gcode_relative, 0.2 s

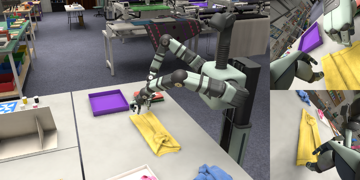R 431 -229 66, 1 2 -100, 45 89 3, 16, tips 12 19 105, 13 60 106, 6 36 63, -8 34 56. L 537 -158 80, -1 1 -100, -60 80 1, 16, tips 13 -20 104, 13 -59 105, 5 -36 62, -8 -34 55. Base. Camera 734 1169 893, -13 -89 -44, -99 16 -3

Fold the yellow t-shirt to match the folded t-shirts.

T1 G91 G1 X-1.9 Y-0.6 Z-5.2 A-0.3 B0.2 C3.9 S19.0
T1 M100 (thumb) -0.1 -1.0 0.0
T1 M100 (index) 0.1 1.6 0.0
T2 G91 G1 X7.5 Y-26.0 Z-8.9 A-0.1 B-0.3 C-3.6 S18.3
T2 M100 (thumb) -0.2 1.4 0.0
T2 M100 (index) 0.2 -1.4 -0.3
